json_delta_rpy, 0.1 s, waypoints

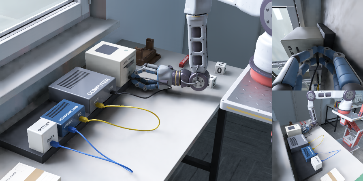R 760 -139 791, 96 28 -9, -9 -1 -100, 0, tips 18 -6 146, 18 6 146, -18 10 146, -18 -10 146. Base. Camera 3 1244 1661, 41 -75 -51, -87 -49 2

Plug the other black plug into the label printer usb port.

{"arm": {"position": {"x": 0.4, "y": -0.6, "z": 1.0}, "grip": 0.12, "thumb": {"thumb_x": 0.1, "thumb_y": -9.5, "thumb_z": 1.5}, "index": {"index_x": 0.0, "index_y": 9.8, "index_z": 1.2}, "middle": {"middle_x": 0.0, "middle_y": 8.2, "middle_z": 0.5}, "ring": {"ring_x": 0.0, "ring_y": -8.1, "ring_z": 0.9}}, "base": {"forward": 0.0, "left": -0.5, "turn_left": 0.0}}
